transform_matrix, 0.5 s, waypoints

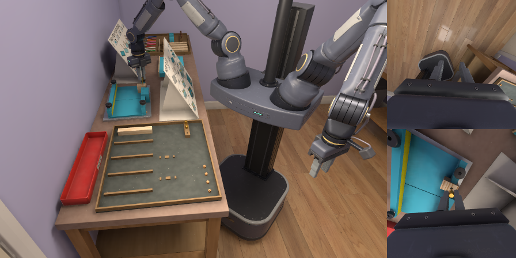R 268 -583 109, 0 1 -100, -98 19 0, 13. L 378 370 141, 0 0 -100, 91 -42 0, 39. Base. Camera 1025 400 713, -61 -50 -62, -64 77 0
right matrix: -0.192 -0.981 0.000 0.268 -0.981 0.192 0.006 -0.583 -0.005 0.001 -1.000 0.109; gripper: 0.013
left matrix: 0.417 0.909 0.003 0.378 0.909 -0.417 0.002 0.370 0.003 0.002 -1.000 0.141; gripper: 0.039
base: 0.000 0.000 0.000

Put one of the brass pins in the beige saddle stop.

right matrix: -0.197 -0.980 -0.001 0.268 -0.980 0.197 0.000 -0.583 0.000 0.001 -1.000 0.097; gripper: 0.008
left matrix: 0.415 0.910 0.003 0.378 0.910 -0.415 0.001 0.370 0.002 0.002 -1.000 0.141
base: 0.000 0.000 0.001
